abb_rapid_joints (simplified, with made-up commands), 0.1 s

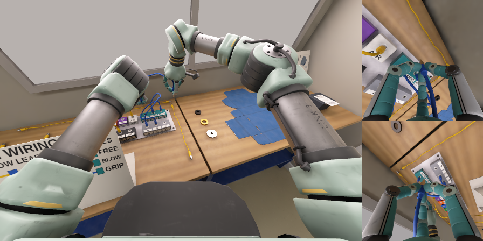R joints 105 3 -95 58 -111 98 73, 629 39 249, 19 13 -97, -68 73 -4, 7, tips 0 -12 144, 9 5 144, -10 6 144. L joints 103 -15 127 58 59 66 -48, 716 247 116, 33 -8 -94, 93 20 31, 7, tips 0 13 144, 10 -6 143, -9 -6 143. Torso joints 391. Base. Head 0 46. Camera 109 1 577, 69 0 -72, 0 -100 0
T_ROB_R: MoveAbsJ [104.6,2.8,-94.7,58.5,-110.5,97.7,72.6], v10, fine, tool0;
T_ROB_R: g_MoveTo 7.0;
T_ROB_R: Set_thumb [0.0,-12.5,144.1];
T_ROB_R: Set_index [9.2,5.4,144.1];
T_ROB_R: Set_middle [-9.6,6.0,143.8];
T_ROB_L: MoveAbsJ [102.7,-15.5,127.4,58.1,59.3,65.9,-48.3], v10, fine, tool0;
T_ROB_L: g_MoveTo 7.0;
T_ROB_L: Set_thumb [0.0,12.6,144.2];
T_ROB_L: Set_index [9.7,-5.6,143.0];
T_ROB_L: Set_middle [-8.8,-6.0,143.1];
Set_torso [390.9];
Set_base [0.0,0.0,0.0];
Set_head [0.1,45.8];

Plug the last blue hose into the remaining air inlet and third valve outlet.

T_ROB_R: MoveAbsJ [102.8,3.3,-94.8,60.0,-111.4,96.0,74.3], v100, fine, tool0;
T_ROB_R: g_MoveTo 26.7;
T_ROB_R: Set_thumb [-0.5,14.5,125.8];
T_ROB_R: Set_index [-22.4,-12.6,115.1];
T_ROB_R: Set_middle [21.7,-12.2,115.0];
T_ROB_L: MoveAbsJ [101.7,-14.9,128.6,57.5,53.0,72.9,-47.5], v200, fine, tool0;
T_ROB_L: g_MoveTo 23.8;
T_ROB_L: Set_thumb [0.0,-12.9,127.3];
T_ROB_L: Set_index [-20.0,11.4,117.1];
T_ROB_L: Set_middle [20.7,12.2,116.3];
